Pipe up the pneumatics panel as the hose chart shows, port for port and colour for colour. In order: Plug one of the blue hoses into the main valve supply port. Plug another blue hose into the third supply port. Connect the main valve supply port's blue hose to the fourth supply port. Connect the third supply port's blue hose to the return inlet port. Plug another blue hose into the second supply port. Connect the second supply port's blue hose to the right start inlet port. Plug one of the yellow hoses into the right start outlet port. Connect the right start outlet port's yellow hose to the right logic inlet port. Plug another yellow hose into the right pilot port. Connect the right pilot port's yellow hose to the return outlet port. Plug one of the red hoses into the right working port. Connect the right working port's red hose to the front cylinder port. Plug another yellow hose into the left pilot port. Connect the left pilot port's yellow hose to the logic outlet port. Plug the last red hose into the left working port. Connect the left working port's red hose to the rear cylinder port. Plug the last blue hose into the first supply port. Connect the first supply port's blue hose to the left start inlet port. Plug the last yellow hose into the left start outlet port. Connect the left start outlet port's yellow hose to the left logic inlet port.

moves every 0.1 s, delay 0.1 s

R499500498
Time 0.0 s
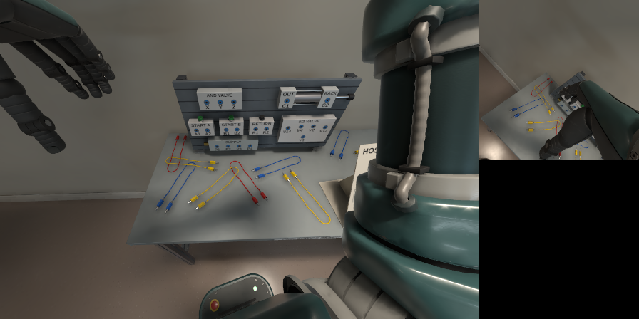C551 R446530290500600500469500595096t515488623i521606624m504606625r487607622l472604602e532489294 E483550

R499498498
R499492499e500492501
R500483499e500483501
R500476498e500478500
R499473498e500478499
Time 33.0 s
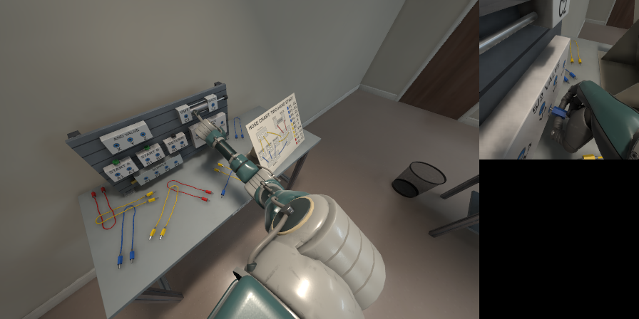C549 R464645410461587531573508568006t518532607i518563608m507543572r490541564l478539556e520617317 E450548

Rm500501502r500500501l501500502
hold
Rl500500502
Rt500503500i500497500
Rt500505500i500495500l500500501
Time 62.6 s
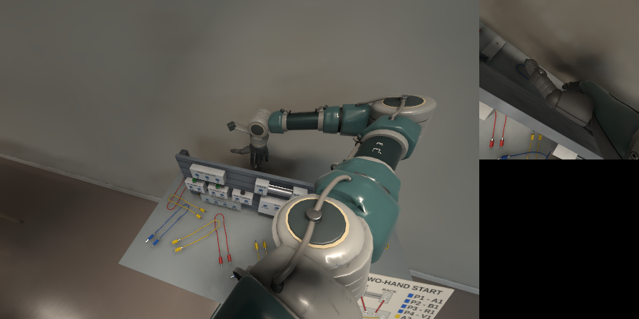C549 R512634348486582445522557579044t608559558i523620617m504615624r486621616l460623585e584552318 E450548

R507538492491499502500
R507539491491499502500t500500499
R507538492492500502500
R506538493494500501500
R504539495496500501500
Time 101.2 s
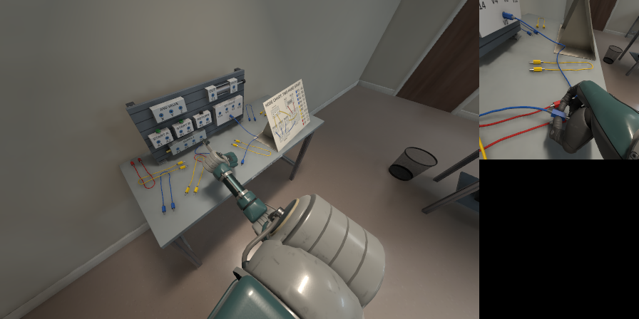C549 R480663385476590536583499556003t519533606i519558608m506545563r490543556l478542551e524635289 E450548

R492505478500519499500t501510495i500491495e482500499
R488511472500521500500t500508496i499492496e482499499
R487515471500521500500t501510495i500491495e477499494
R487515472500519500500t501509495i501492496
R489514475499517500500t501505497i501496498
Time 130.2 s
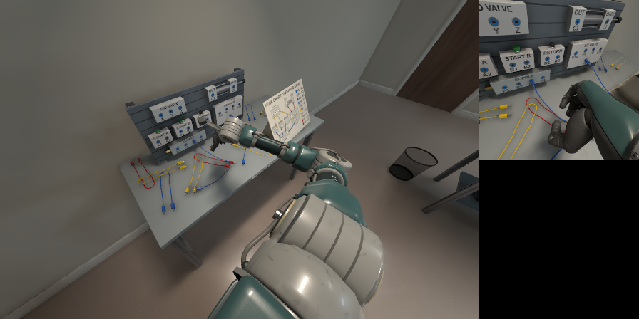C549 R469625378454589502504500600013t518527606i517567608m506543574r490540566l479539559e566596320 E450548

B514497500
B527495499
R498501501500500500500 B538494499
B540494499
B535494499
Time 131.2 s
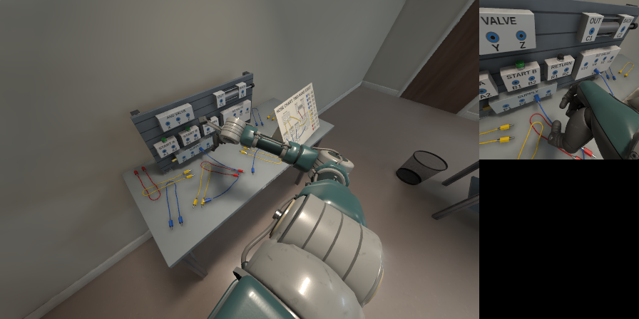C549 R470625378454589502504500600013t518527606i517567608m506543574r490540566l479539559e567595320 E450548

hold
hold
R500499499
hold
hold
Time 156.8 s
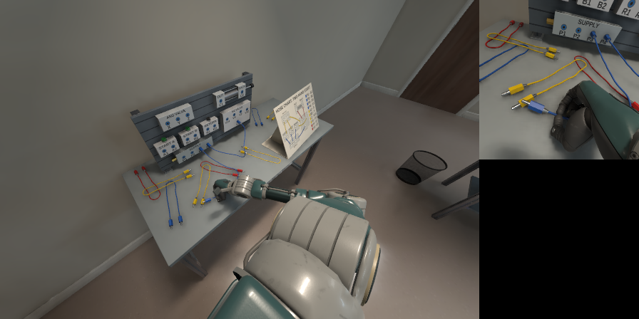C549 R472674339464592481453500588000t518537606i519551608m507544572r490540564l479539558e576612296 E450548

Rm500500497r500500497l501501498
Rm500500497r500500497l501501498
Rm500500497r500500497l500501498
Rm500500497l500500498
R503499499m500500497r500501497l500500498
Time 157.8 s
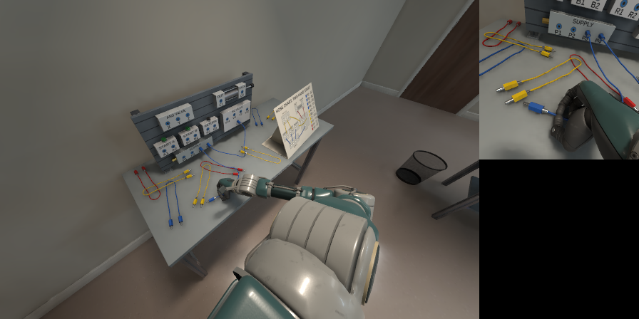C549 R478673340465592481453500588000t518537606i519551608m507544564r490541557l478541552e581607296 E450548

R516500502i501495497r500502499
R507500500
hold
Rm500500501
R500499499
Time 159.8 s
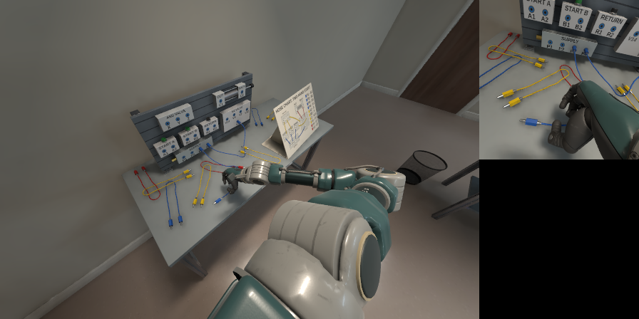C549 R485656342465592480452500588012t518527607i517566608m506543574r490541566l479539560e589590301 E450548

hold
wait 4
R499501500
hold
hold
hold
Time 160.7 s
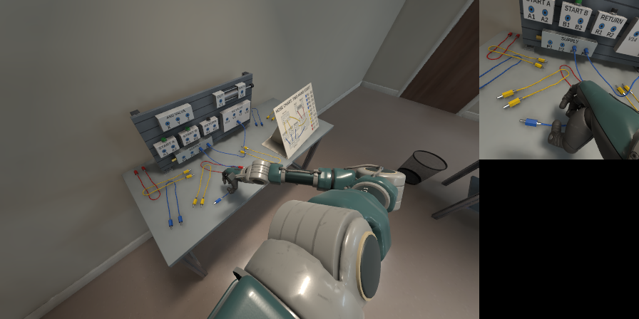C549 R485656342465592480452500588012t518527607i517566608m506543574r490541566l479539560e589590301 E450548

hold
Re500512490
Re498526479
Re495533473
Re492534472
Re488535471
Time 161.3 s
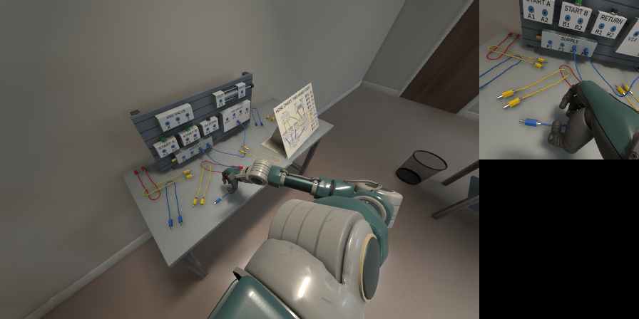C549 R485656342465592480452500588012t518527607i517566608m506543574r490541566l479539560e588599294 E450548

R500500499e485535471
Re481534471
Re477533472
Re473532472
Re469530473
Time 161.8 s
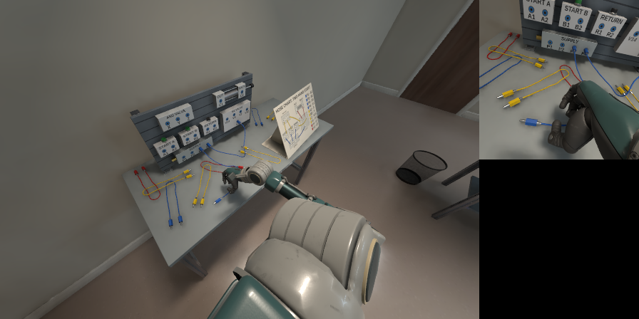C549 R485656342465591480452500588012t518527607i517566608m506543574r490541566l479539560e576621276 E450548

Re470526477
R500500499
hold
hold
hold
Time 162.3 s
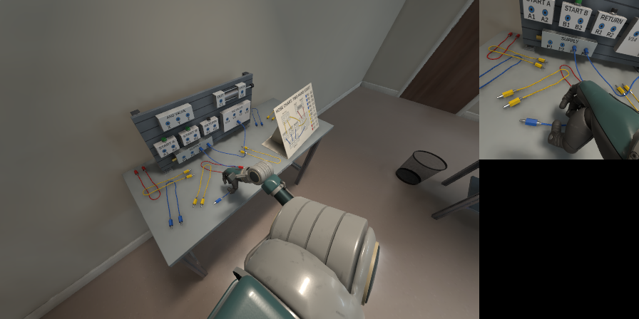C549 R485656342465592480452500588012t518527607i517566608m506543574r490541566l479539560e568628270 E450548

hold
R497497498500495500500
R494497496500491501500e503496511
R491504495499488502500e501497512
R490513494499487502500
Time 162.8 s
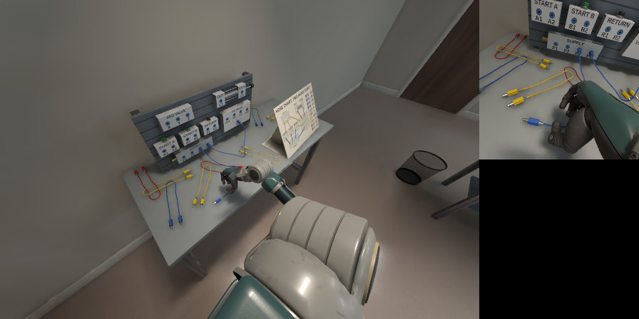C549 R483656341466591476442500582012t518527607i517566608m506543574r490541566l479539560e569627273 E450548

R492518496499490501500
R496518498499495501500
R499511499500498500500
R500504499
hold
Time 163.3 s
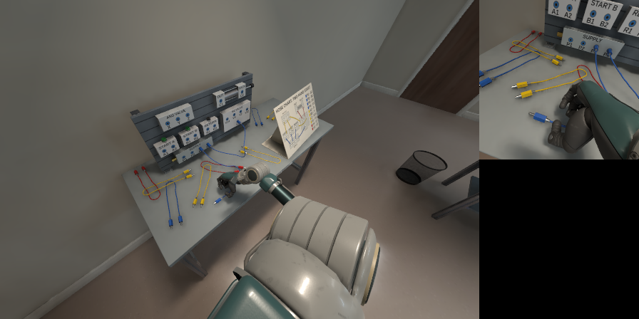C549 R481663340468590472434501575012t518527607i517566608m506543574r490541566l479539560e569626275 E450548

hold
R491507492500500501500
R484515485
R483520484
R488521488
R494520493
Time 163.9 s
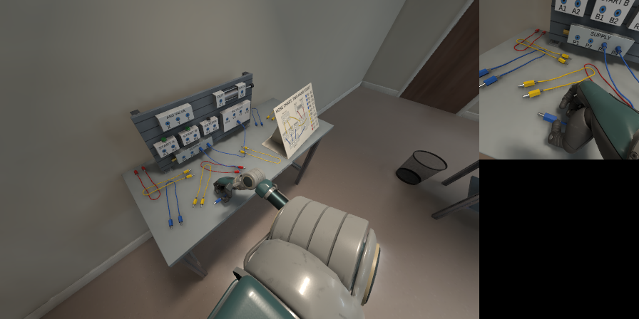C549 R476668335467590471434500575012t518527607i517566608m506543574r490541566l479539560e566629272 E450548

R498515497
R500508499
hold
Rt499500500
hold
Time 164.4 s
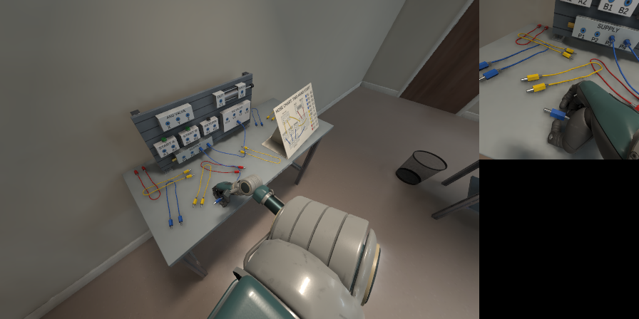C549 R475674334467590472434500575012t518527606i517566608m506543574r490541566l479539560e564630271 E450548

Rt499503500i500497500
Rt500505500i501495500
hold
R500502499i500495500
Ri500495500
Rt499502500
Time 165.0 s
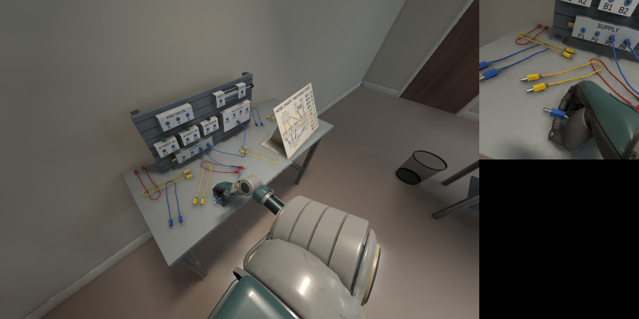C549 R475674334467590472434500575005t518532606i518561607m506543574r490541566l479539560e564630271 E450548

Rt499499500i500499500
Rt500504498i501496498m500501498r500500498l500500498
Rt500508496i501492495m500500497r500500497l501500497
Rt500509496m500500497
Rt501510496i502490496m500500497r500500497l501501497
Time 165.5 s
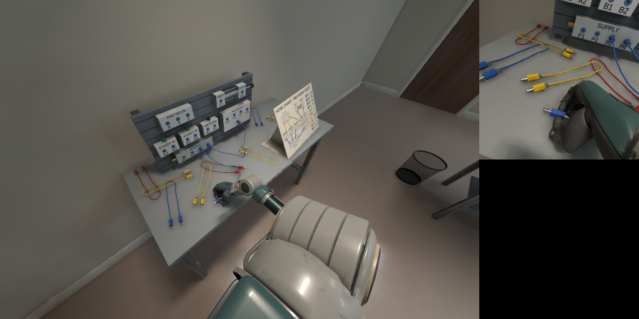C549 R475674334467590472434500575003t518533605i518559606m506543571r490541563l479539557e564630271 E450548

Rm500500497r500500497
Rt500509496m500500497l500500498
Rm500500497r500500497l500500498
hold
Rt501511494i502489494m500500497r500501497l500501498
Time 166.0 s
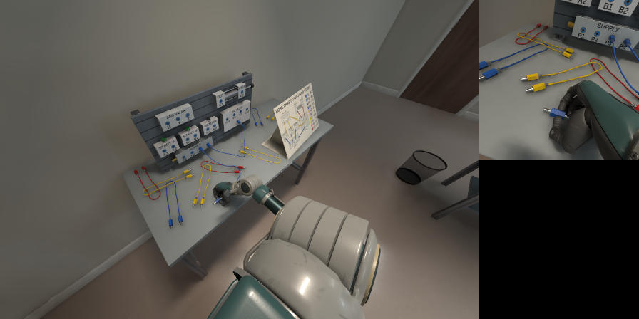C549 R475674334467590472434500575002t519534605i519558607m506543567r490541559l479540554e564630271 E450548

Rt501518490i503483490l500501498
Ri503483489m500501498
Rt501520489i502482490m500501498r499501499l500501499
Rt502520489r499501499l500501499
hold
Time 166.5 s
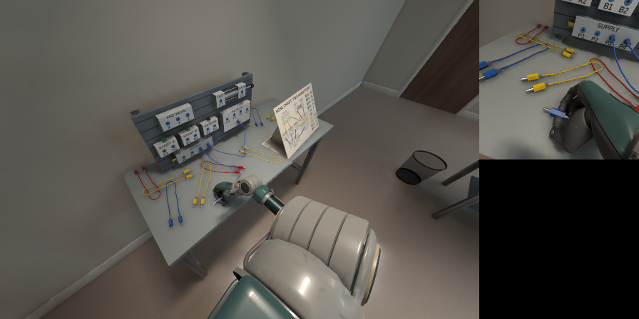C549 R475674334467590472434500575002t518534606i519557606m506544563r490542557l478541552e564630271 E450548

hold
R502492496499502500500t502518489i503484491m500501500r500501499
R505482495499505499500t501516491i502486492
R507472500499511499500t501514492i502488494
R508468508499517500500t501509495i501492497m500500499r500501499l500501499
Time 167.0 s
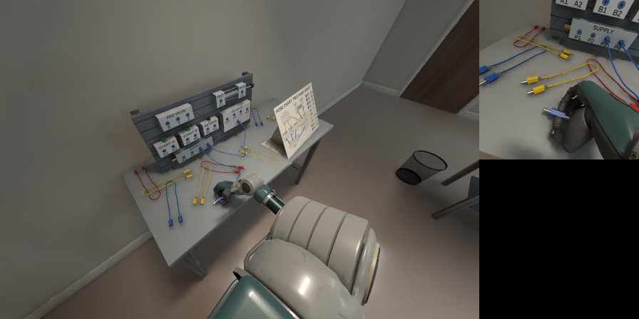C549 R477669333466590472439501579002t518534606i520557607m506545563r490543556l478542551e565630269 E450548

R508466518499522500500t501506496i499495498
R508467527498526500500t502507496i500494498e475512496
R507466536498531500500t502509495i501493496
R507465541498534500500t501510495i501491496l500499500
R508463543499535499500t501511494i501490495
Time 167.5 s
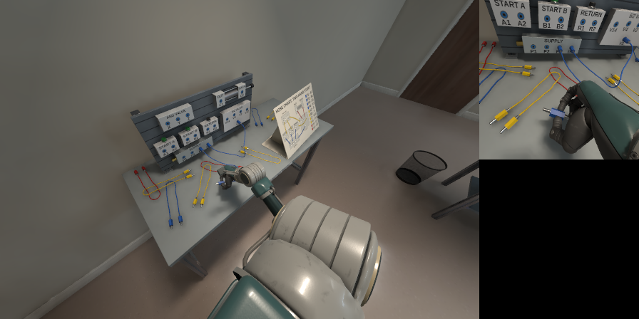C549 R481650350456589491487504599003t518534606i519558607m506545562r490544555l478542550e551636267 E450548

R508463544499535500500
R507463543499536500500m500500501
R507464542498535500500
R504468541499532500500
R499474541499529500500
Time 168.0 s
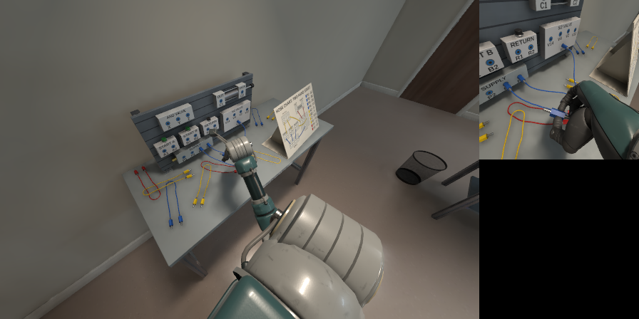C549 R485632373457589517548507588003t518534606i518558607m506545563r490544555l477542550e527637285 E450548

R490482543499524500500
R481491545500519501500
R474502542500512500500e471480530
R471509536500506500500e477482525
R473510530501503500500e481484519
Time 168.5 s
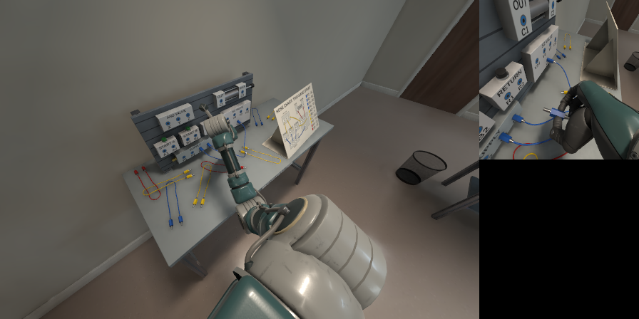C549 R475629396463589527572508569003t518534606i518558607m506545563r490544555l477542550e509627301 E450548

R476510524501502500500
R481508519
R486507514500501500500
R492503507
Rt501508496i501494498
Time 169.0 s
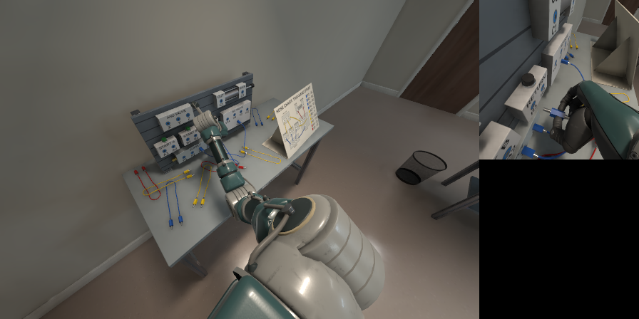C549 R466633406464589528574508567003t518534606i518558607m506545563r490544555l477542550e503622306 E450548

Rt501505497i500497499
hold
Ri501496498
Ri501495498
hold
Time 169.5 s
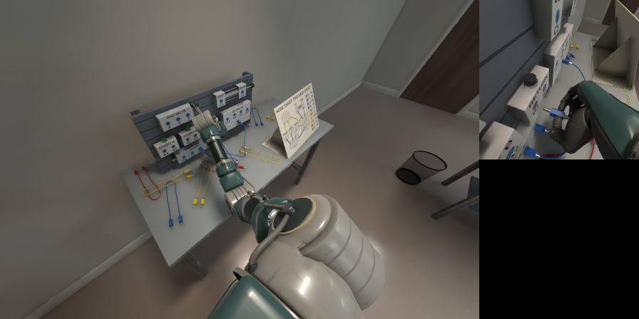C549 R466633406464589529573508567003t519534606i518559608m506545563r490544555l477542550e502622307 E450548

hold
hold
hold
hold
R497499503
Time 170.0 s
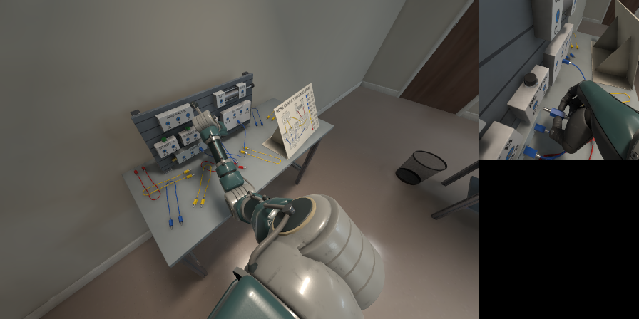C549 R466634406464589529573508567003t519534606i518559608m506545563r490544555l477542550e502622307 E450548

R494499507499500499500
R494499506
R496499503
R498498501
R499498501
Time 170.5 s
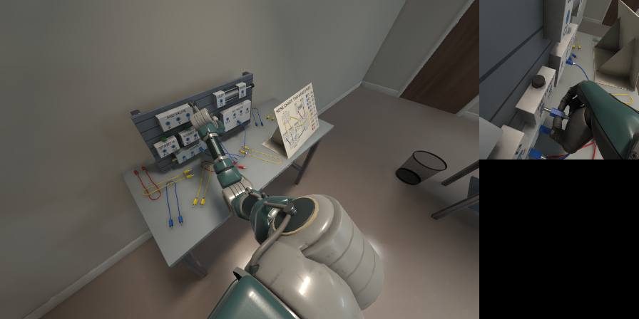C549 R464634408465589528573508567003t519534606i518559608m506545563r490544555l477542550e500619309 E450548

R499499501
hold
R499499500
R499499500
R499498500
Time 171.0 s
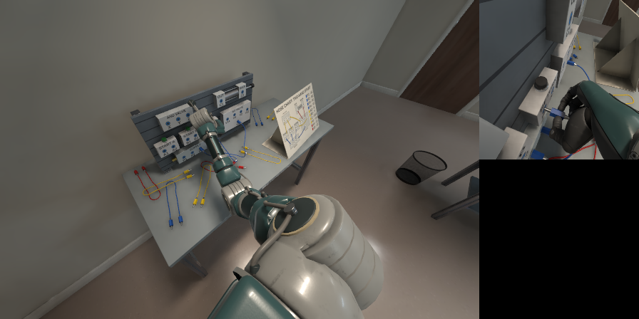C549 R463634409465589528573508567003t519534606i518559608m506545563r490544555l477542550e499618310 E450548

hold
hold
Ri501493497r500500501l501500501
Rt501508496i501491495
R499499500t502513494i503487493r500499501
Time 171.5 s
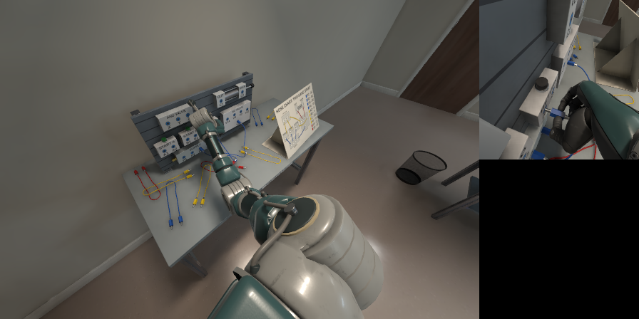C549 R463634410465589528573508567003t518534606i518559608m506545563r490543556l478542551e499618310 E450548

R498498501t502516491i503484490
R497497501t503518490i503483490
R495497501i499483489
R495498501i502484490r500501499
R496498502
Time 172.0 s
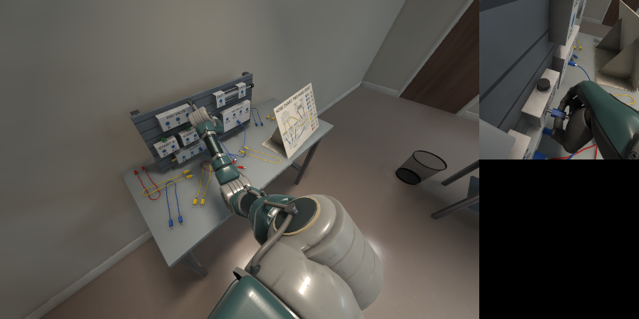C549 R462633410465589528574508567002t517534606i519557607m506545563r490543556l478542551e498617311 E450548

hold
R498498500
hold
hold
hold
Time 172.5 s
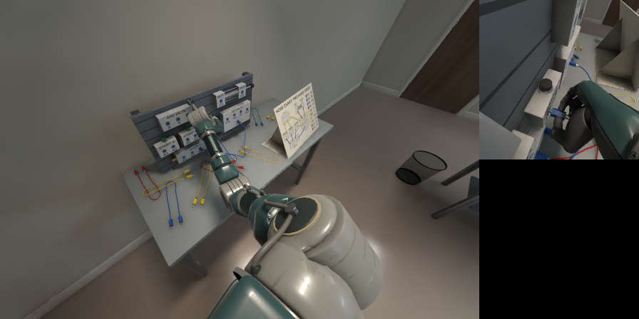C549 R461633411465589528574508567002t517534606i518557607m506545563r490544556l478542551e498617311 E450548

Rt502510495i501492496
R499498499t500500501i500499500
R500498498t500499500i500501500
R502499496t500498500i500501500
R507500491t501498499i500501499
R512501487t500497499i500502499
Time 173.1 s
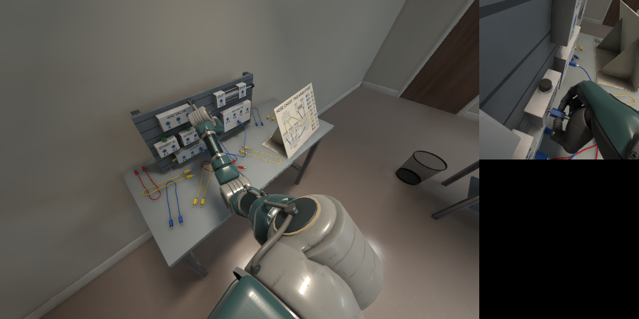C549 R463633410465589528573508567006t517532606i518560608m506545563r490544556l478542551e499618310 E450548

R510500489i500502499
Ri500503500m500499502r500499501l500499501
Rt500500501m500499505r500500503l500500503
Rm500498507r500499505l500499503
Rt500501501i499499501m500499509r500497509l501498507
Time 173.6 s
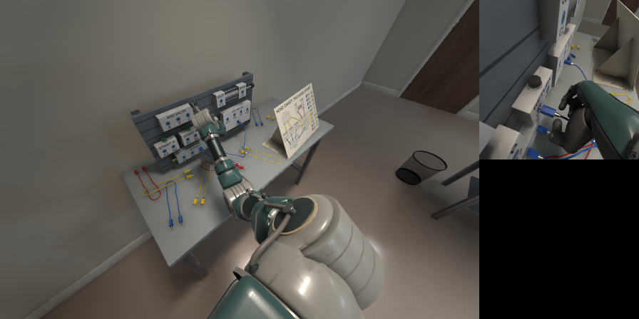C549 R465633407465589528573508567009t517530606i518563607m506544566r490543558l478541553e501620308 E450548

R501499498t500505500i500496501l501498506
hold
Rt500504500i501495500
Rt500502500i501494500
Rt500502500
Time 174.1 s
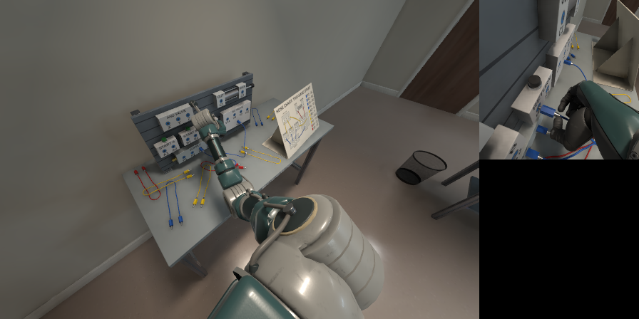C549 R465633407465589528573508567001t517535607i518558608m506543574r490540566l479539559e501620308 E450548

Ri500494499
Rt500502499
Rt500501500i500499500
Rt501505497i501494497m500500499r500500499l500500499
Rt502513492i503487491m500500497r500500497l500500498
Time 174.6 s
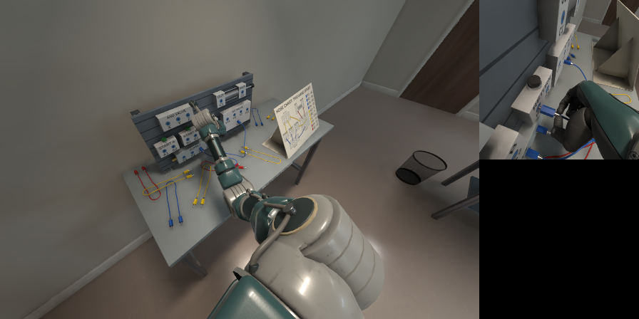C549 R465633407465589528573508567000t517536607i519553608m506543574r490540566l479539559e501620308 E450548

Rt503519487i504481486l501500497
Rm500500497r500500497
Rt503518489i504483488m500500497r500500497l501501497
Rt502515491i503485490m500500497r500500497
Rt501511494i502489493m500500497r500500497l500500498
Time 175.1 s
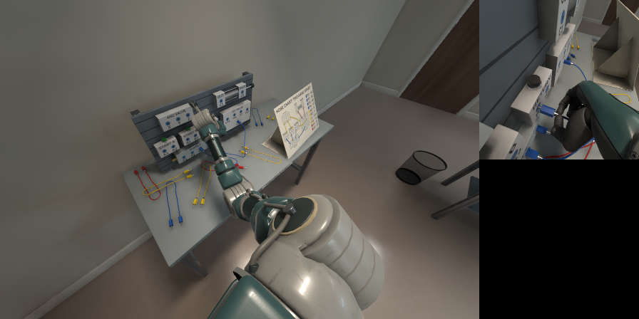C549 R465634407465589528573508567000t517538606i519551608m506543569r490540561l479540555e501620308 E450548

Rt501509496i502491495m500500497r500500497l500500498
R499498499t502510495m500500497l500500498
Ri502490494m500500497r500501498l500501498
R497497501t502511494m500501498
R495497502t502513493i503488492m500501498r500501499l500501499
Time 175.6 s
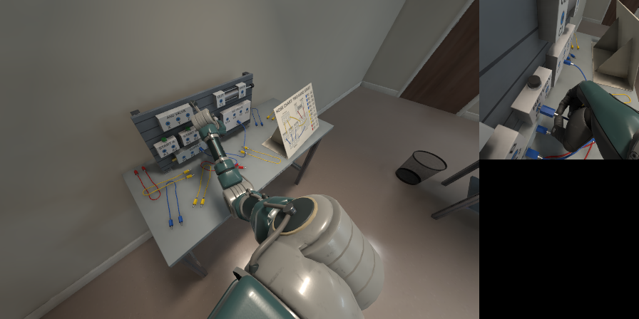C549 R465633407465589528574508567000t517537606i519552608m507543564r490540558l479540552e500620308 E450548

R493497504t502515491i503486490m500501499r499501499l500501499
R491498505t503517490i504484489m500501499
R490498506t504518489i504483487r499501499
R489498506t504519488i504482486r500501499
R490498504r500502499
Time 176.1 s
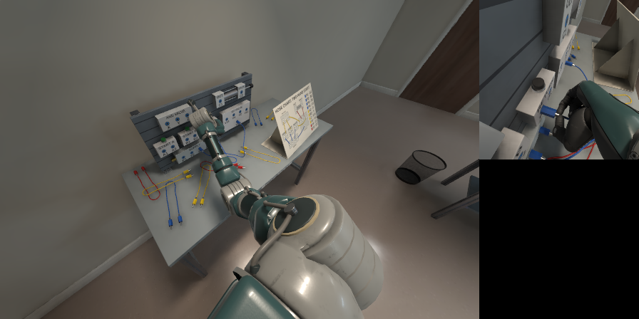C549 R462633409465590527574508567000t515538606i519552608m507545563r490542556l478542551e498618310 E450548

hold
R491496503
hold
hold
hold
R496498501
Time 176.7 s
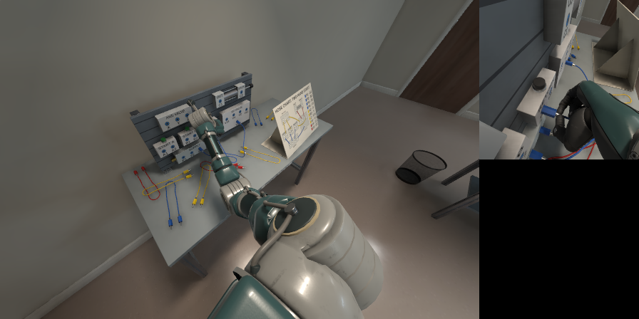C549 R462633409465590528574508567000t515539606i519552608m507545563r490543556l478542551e497618310 E450548

R500499498
R502500497
R501499496500499500500
R500499496
hold
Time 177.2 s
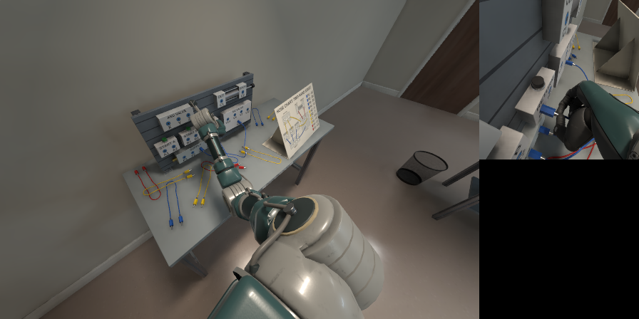C549 R464633408465589528573508567000t515541605i519551607m507545563r490543556l478542551e500619309 E450548

hold
Rt505515491i504484488
Rt503506497i501494494m500500502r500498502l501499502
Rt502493501i499509500m500499508r500499505l501498505
Rt501487503i497516501m500500508r500498509
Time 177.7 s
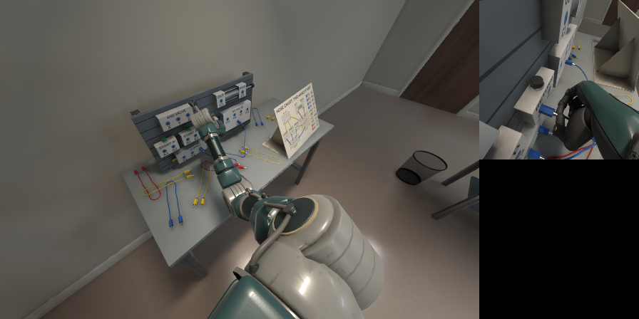C549 R464633408465589527573508568000t516541605i521551607m507545564r490542557l479541552e500619308 E450548

Rt501486503i495515500m500500506l500499504
Rm500500505
Rt500497500i499503500r500500502l500500502
Rt500500499l500500502
Ri500499500
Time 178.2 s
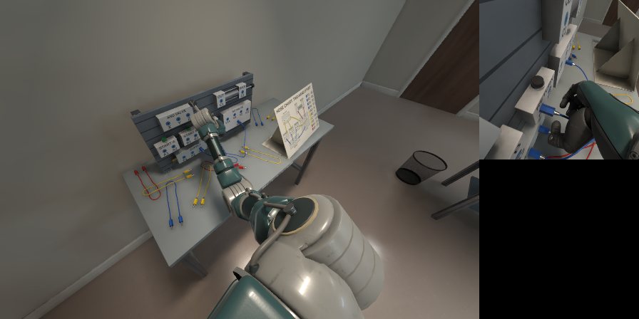C549 R464633408465589528573508568014t517527607i517568608m507544574r490541566l478539558e500619308 E450548

Rl500500501
R502496497
R504491495l501500501
R506484492
R508478490e505500503
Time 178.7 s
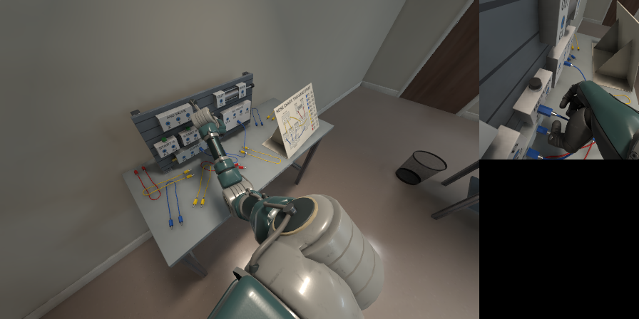C549 R465631407465589528573508568014t518527607i517567608m507544574r490541566l479539559e500620308 E450548

R508478490
R505487494
hold
hold
hold
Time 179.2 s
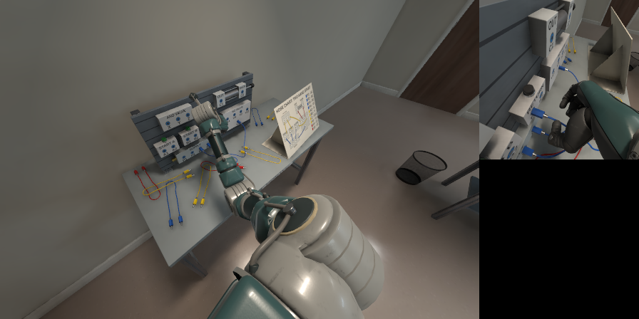C549 R468624404465589528573508568014t518527607i517567608m507544574r490541566l479539560e502620309 E450548

R500499498
hold
R500498497
hold
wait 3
R500497499e508498506
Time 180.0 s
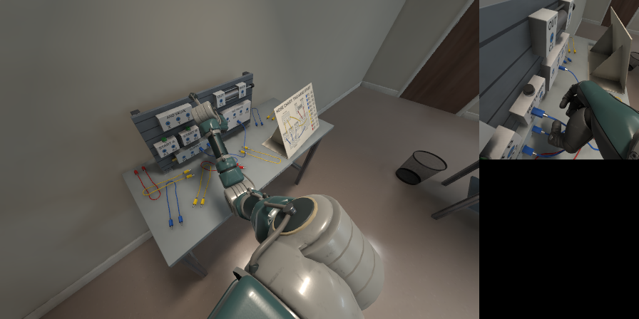C549 R468624404465589528573508568014t518527607i517567608m507544574r490541566l479539560e502620309 E450548

R499496500e520496512
Re528494517
R501501498e528493515
R502502497e520495510
Re509497505
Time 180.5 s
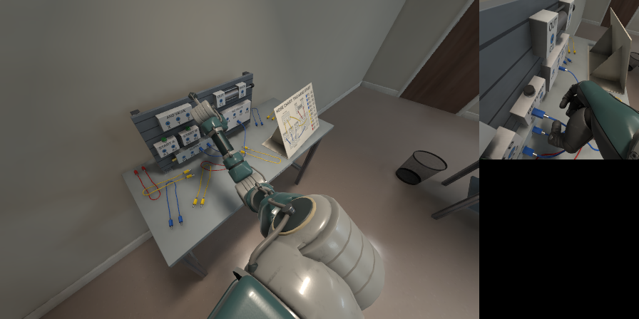C549 R467624404465589528573508567014t518527607i517567608m507544574r490541566l479539560e511618314 E450548

hold
hold
hold
Re503498503
Re514493510
R500498499e525486517
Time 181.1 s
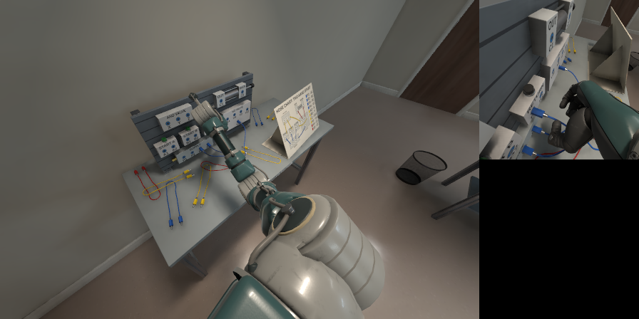C549 R468624404465589528573508568014t518527607i517567608m507544574r490541566l479539560e516616317 E450548

Re529481520
Re528479520
R500499498e526477519
Re524475518
Re522473517
